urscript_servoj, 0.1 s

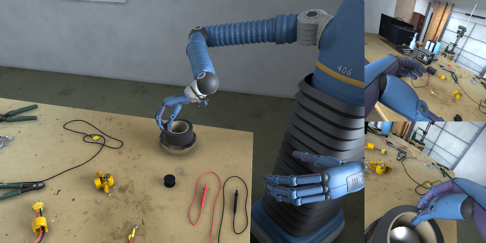R joints 73 52 -80 116 -156 85 -74, 765 -257 88, 38 8 -92, 76 -60 26, 13, tips 15 27 145, 24 56 142, 6 54 143, -11 52 138. L joints 33 40 -8 118 61 -59 69, 729 242 294, 27 -87 -40, -96 -25 -12, 116, tips 15 27 139, 23 -111 142, 6 -111 142, -11 -111 137. Torso joints 433. Camera 1155 482 749, -42 -68 -60, -85 53 0
servoj([1.2666, 0.9124, -1.3910, 2.0251, -2.7275, 1.4919, -1.2844]) # right
rq_move(226) # right
set_thumb([0.015, 0.027, 0.145]) # right
set_index([0.024, 0.056, 0.142]) # right
set_middle([0.006, 0.054, 0.143]) # right
set_ring([-0.011, 0.052, 0.138]) # right
servoj([0.5740, 0.7032, -0.1458, 2.0531, 1.0568, -1.0215, 1.2042]) # left
rq_move(0) # left
set_thumb([0.015, 0.027, 0.139]) # left
set_index([0.023, -0.111, 0.142]) # left
set_middle([0.006, -0.111, 0.142]) # left
set_ring([-0.011, -0.111, 0.137]) # left
set_torso([0.433])

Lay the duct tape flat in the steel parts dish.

servoj([1.2451, 0.9115, -1.4017, 2.0172, -2.7501, 1.4724, -1.2723]) # right
rq_move(255) # right
set_thumb([0.018, 0.068, 0.138]) # right
set_index([0.020, 0.035, 0.131]) # right
set_middle([0.005, 0.037, 0.135]) # right
set_ring([-0.010, 0.046, 0.135]) # right
